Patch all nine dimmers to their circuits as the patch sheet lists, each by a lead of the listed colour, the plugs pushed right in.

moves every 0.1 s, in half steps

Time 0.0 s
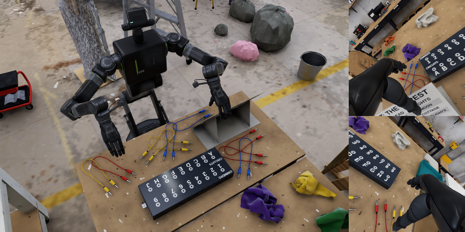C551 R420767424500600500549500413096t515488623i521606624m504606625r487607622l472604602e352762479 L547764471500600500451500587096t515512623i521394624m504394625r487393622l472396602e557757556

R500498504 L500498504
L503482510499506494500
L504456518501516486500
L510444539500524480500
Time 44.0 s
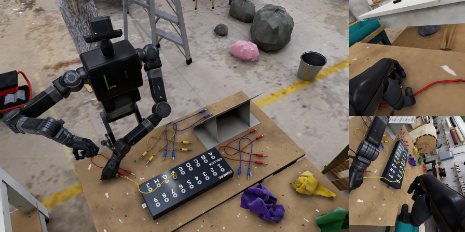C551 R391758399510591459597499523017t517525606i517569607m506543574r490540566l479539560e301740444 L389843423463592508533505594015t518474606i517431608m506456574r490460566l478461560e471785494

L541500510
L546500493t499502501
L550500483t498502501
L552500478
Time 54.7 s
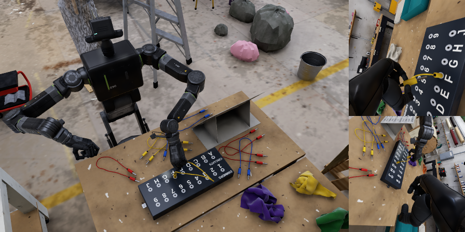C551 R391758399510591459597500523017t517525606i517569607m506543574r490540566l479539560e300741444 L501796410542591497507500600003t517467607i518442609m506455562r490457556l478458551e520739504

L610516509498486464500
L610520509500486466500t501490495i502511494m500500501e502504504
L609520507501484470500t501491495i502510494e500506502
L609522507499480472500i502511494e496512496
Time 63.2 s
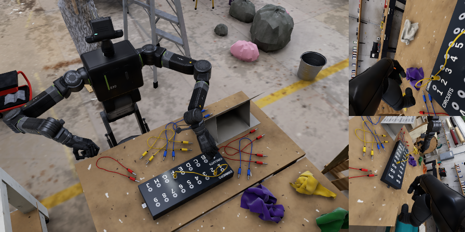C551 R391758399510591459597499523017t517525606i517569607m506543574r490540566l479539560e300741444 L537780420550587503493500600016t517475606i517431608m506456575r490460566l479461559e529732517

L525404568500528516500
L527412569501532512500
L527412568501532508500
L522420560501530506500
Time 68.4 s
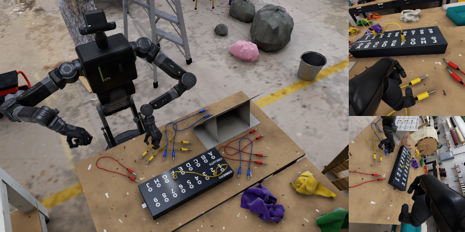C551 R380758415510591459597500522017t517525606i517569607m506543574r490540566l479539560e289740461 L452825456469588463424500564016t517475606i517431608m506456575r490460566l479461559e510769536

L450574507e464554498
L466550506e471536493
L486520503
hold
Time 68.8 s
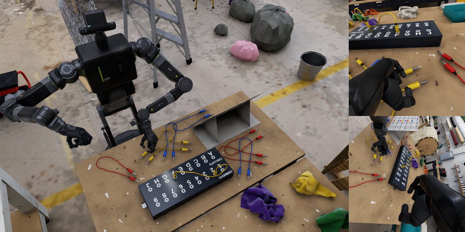C551 R380758415510591459598500522017t517525606i517569607m506543574r490540566l479539560e289740461 L446834456468587462424500565016t517475606i517431608m506456575r490460566l479461559e505776536

hold
hold
hold
L495518494500496500500
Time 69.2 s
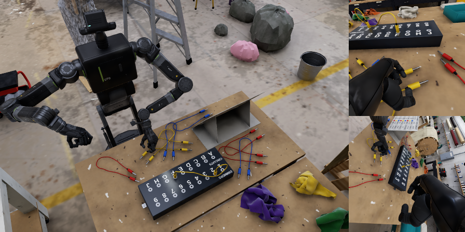C551 R380758415510591459597500522017t517525606i517569607m506543574r490540566l479539560e290740461 L446834456468587462424500565016t517475606i517431608m506456575r490460566l479461559e505776536

L491538489498494500500
L491544493
L498534498
L500518502e494504497
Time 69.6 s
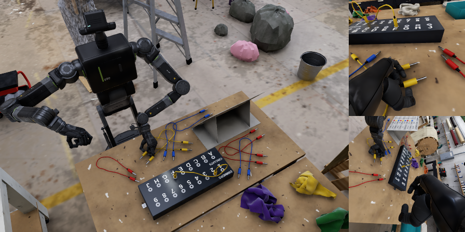C551 R380759415510591459598500522017t517525606i517569607m506543574r490540566l479539560e290740461 L444842454468586461422500563016t517475606i517431608m506456575r490460566l479461559e501781535

hold
hold
hold
hold
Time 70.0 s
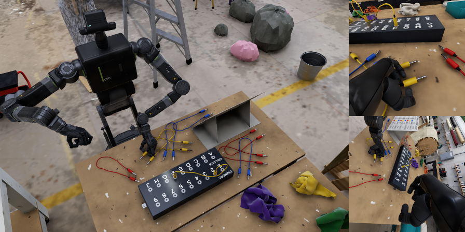C551 R380758415510591459597500522017t517525606i517569607m506543574r490540566l479539560e290740461 L445842454469586461422500563016t517475606i517431608m506456575r490460566l479461559e501780535

Lt500497500i500503500
Lt500496500i500505500
Lt500496500i500505500
Lt500497500i501505500
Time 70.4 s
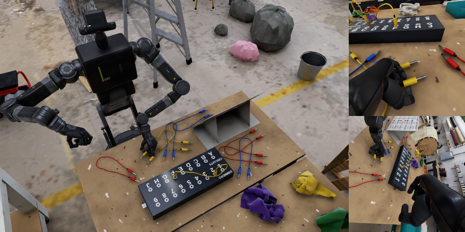C551 R380759415510591459597500522017t517525606i517569607m506543574r490540566l479539560e290740461 L444842454469586461422500563010t517471606i518436608m506456575r490460566l479461559e501780535

Li501505500
Lt500498500i501505500
Lt500498500i500505500
Lt500497500i500505500
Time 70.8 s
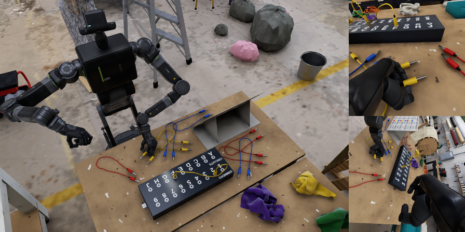C551 R380759415510591459597500522017t517525606i517569607m506543574r490540566l479539560e290740461 L444842454469586461422500563005t517469606i518441608m506456575r490460566l479461559e501780535

Lt501497499i501504498m500500499
Lt501489495i502511494m500500497r500500498l500499498
Lt502483491i504516490r500500497l500500497
Lt502482490i504517489m500500497r500500497
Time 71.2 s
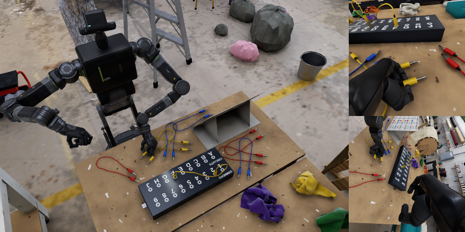C551 R380759415510591459597500522017t517525606i517569607m506543574r490540566l479539560e290740461 L445842454469586461422500563002t518467606i518442608m507456572r490460563l479461557e501780535

Lm500500497r500500497l501500498
Lm500500497r500500497l501499498
Lm500500497r500500497l501499498
Lm500500497r500500497l500500498
hold
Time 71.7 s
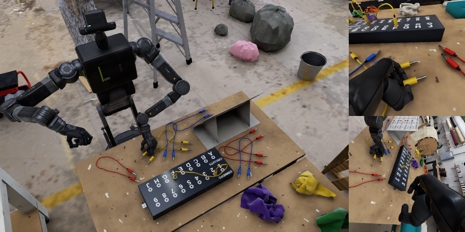C551 R380758415510591459597500522017t517525606i517569607m506543574r490540566l479539560e290740461 L444842454469586461422500563002t518467606i518442608m507456567r490460559l479460554e501780535

Lm500500497r500499497l500500498
L502482502
L502454502500502500500
L500418500500506498500m500499498r499499499l500499499e525464489
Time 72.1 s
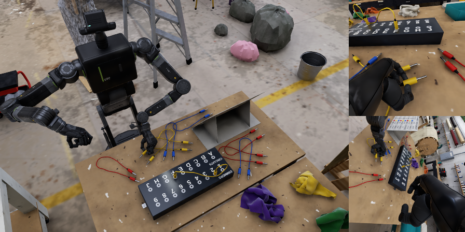C551 R380759415510591459597500522017t517525606i517569607m506543574r490540566l479539560e290740461 L445837454468586461423500563002t518466606i518442608m507456565r490459557l479460552e502779535

L496390498500512498500e531448485
L494372497498516498500e532438481
L489362495494516499500r500498499l500499499e530434481
L485358494492516497500e524436475
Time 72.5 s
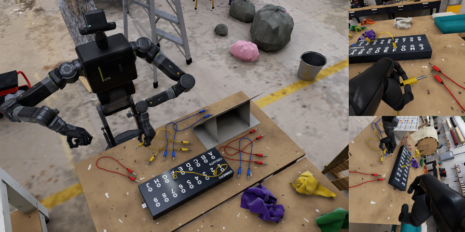C551 R380758415510591459597500522017t517525606i517569607m506543574r490540566l479539560e290740461 L443811453466586462429503571003t518466606i518442608m507455563r490457556l478459551e508768532

L483358492489516495500e519434474
L483360492487516495500e513434472
L481356492485516496500e509432473
L481358492485514496500e503432472
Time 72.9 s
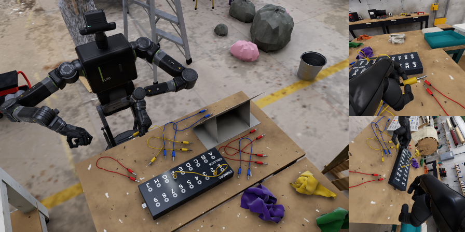C551 R380759415510591459597500522017t517525606i517569607m506543574r490540566l479539560e290740461 L439783451465584458438512577003t518466606i518442608m507455563r490457556l478458551e511754526

L479358490485514494500e501426470
L481358492485512492500e495422468
L481358492485510490500e491420469
L481358492485510490500e485416471
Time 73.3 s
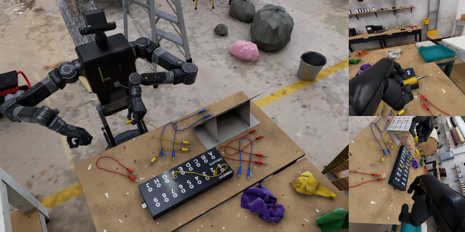C551 R380759415510591459597500522017t517525606i517569607m506543574r490540566l479539560e290740461 L435754449467581452445524580002t518466606i518442608m507455563r490457556l478458551e511739520

L481362492487508487500e485414473
L485376496489506487500e482420480
L488388497491504487500
L492410499495504488500
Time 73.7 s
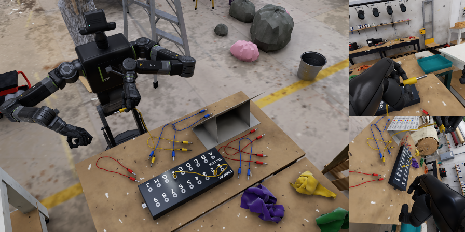C551 R380759415510591459597500522017t517525606i517569607m506543574r490540566l479539560e290740461 L432730447472581448451535580002t518466606i518442608m507455563r490457556l478458551e507723516

L492426499495502488500
L496442500497502490500
L498450500497500492500
L498454500499500492500
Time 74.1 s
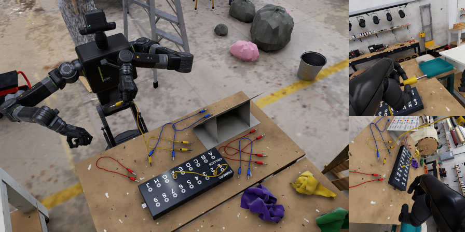C551 R380759415510591459597500522017t517525606i517569607m506543574r490540566l479539560e290740461 L431719446477581447454539580002t518466606i518442608m507455563r490457556l478458551e504714514

L498456500499500492500e486464497
L498458502499500492500e488464501
L498456502499500492500e486466499
L498458502499500492500e486468499
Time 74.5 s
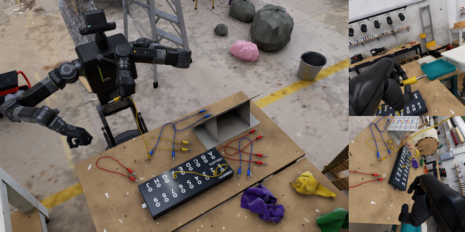C551 R380759415510591459597500522017t517525606i517569607m506543574r490540566l479539560e290740461 L431711446481583447457542580002t518466606i518442608m507455563r490457556l478458551e501708514

L500456502499500492500
L502468502501500492500
L506480499501500492500
L510510499503498488500
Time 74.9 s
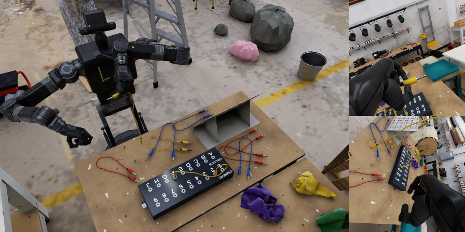C551 R380759415510591459597500522017t517525606i517569607m506543574r490540566l479539560e290740461 L431705445486584447459544580002t518466606i518442608m507455563r490457556l478458551e499703514

L514542501503498486500
L528574499506498479500
L548596495511496473500
L566604493517494468500e523528512
